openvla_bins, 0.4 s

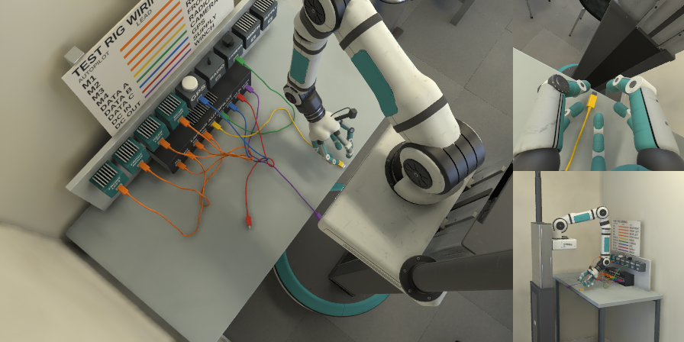R 257 -58 1284, 55 67 49, -79 61 5, 52, tips 0 -34 146, 32 -11 147, 20 28 147, -20 28 146, -32 -11 146. Base. Camera 2126, 2 -29 -96

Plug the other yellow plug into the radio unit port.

131 145 146 129 120 102 84 128 128 128 128 128 128 128 128 128 128 128 128 128 128 128 128 128 128
